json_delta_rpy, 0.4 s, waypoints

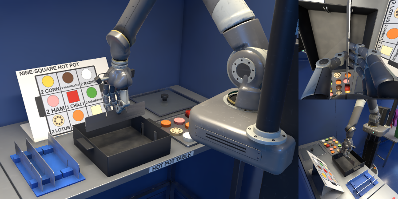R 585 18 168, 10 -2 -99, 97 -21 10, 0, tips 0 -11 176, 30 8 179, 0 10 178, -30 10 178. Base. Camera -329 878 725, 61 -70 -38, -75 -67 3

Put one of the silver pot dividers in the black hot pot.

{"arm": {"position": {"x": 12.9, "y": -3.4, "z": -9.3}, "rotation": {"roll": -4.2, "pitch": 0.1, "yaw": -1.8}, "thumb": {"thumb_x": 0.0, "thumb_y": 20.6, "thumb_z": -10.6}, "index": {"index_x": 0.0, "index_y": -12.2, "index_z": -5.1}, "middle": {"middle_x": 0.0, "middle_y": -8.7, "middle_z": -3.7}, "ring": {"ring_x": 0.0, "ring_y": -10.3, "ring_z": -4.1}}, "base": {"forward": -1.1, "left": 0.0, "turn_left": 0.0}}
